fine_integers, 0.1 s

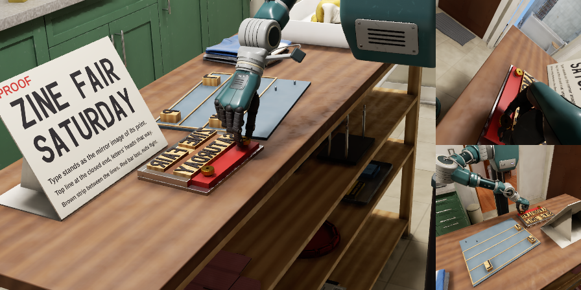R 359 -4 40, -1 0 -100, 7 100 0, 10, tips 14 28 124, 15 62 125, 7 44 68, -10 40 60, -21 39 54. Base. Camera -291 1236 664, 45 -79 -41, -88 -48 -5
35941,-419,3973,-1131,-31331,-42,1013,1433,2778,12375,1530,6216,12525,665,4367,6752,-959,4003,5972,-2104,3929,5400,0,0,0

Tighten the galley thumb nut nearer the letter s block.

35902,-520,3967,-4121,-31108,3,0,1683,4488,11888,1859,4274,11824,664,4365,6495,-964,4011,5848,-2095,4021,5283,0,-13,-7
